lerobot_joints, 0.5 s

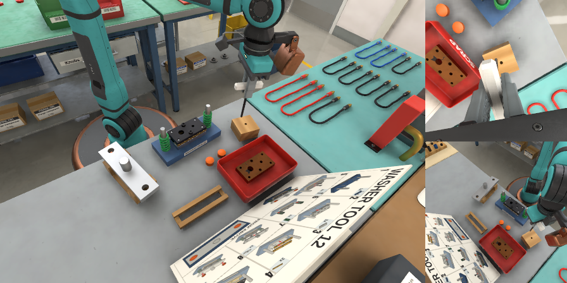R joints -33 -4 96 0 88 -38, 524 302 185, 0 -1 -100, -94 33 0, 15. Camera 892 -63 575, -51 37 -77, 52 85 6
{"j1.pos": -33.3, "j2.pos": -4.2, "j3.pos": 96.3, "j4.pos": -0.3, "j5.pos": 87.8, "j6.pos": -37.6, "grip.pos": 14}

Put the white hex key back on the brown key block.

{"j1.pos": -35.0, "j2.pos": -2.7, "j3.pos": 97.4, "j4.pos": 0.0, "j5.pos": 85.4, "j6.pos": -45.1, "grip.pos": 0}
